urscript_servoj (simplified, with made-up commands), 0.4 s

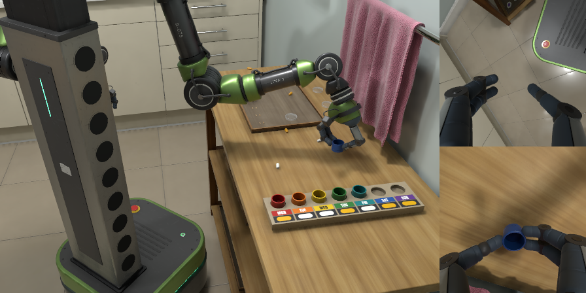R joints 61 8 100 -24 -78 -141, 277 -656 797, 1 3 -100, 19 98 3, 26, tips 0 -21 128, 12 21 130, -12 22 130. L joints 8 -43 123 0 -99 0, 189 236 687, 34 5 -94, -93 -14 -34, 49, tips 0 34 146, 12 -33 147, -12 -33 147. Torso joints 577. Base. Camera -733 -982 1482, 67 49 -55, 58 -81 -3
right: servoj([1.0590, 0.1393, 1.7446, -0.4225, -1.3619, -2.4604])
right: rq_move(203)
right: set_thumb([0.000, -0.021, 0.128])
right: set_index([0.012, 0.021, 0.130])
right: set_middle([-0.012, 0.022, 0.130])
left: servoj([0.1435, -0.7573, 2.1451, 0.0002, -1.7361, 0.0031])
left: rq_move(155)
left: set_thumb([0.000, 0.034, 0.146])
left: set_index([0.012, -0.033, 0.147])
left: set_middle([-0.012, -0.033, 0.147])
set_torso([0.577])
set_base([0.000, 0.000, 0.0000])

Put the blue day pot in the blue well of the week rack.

right: servoj([1.2492, 0.2961, 1.5815, -0.3620, -1.3111, -2.5699])
right: rq_move(233)
right: set_thumb([0.000, -0.017, 0.126])
right: set_index([0.012, 0.018, 0.129])
right: set_middle([-0.012, 0.017, 0.129])
set_base([0.000, 0.000, 0.0006])
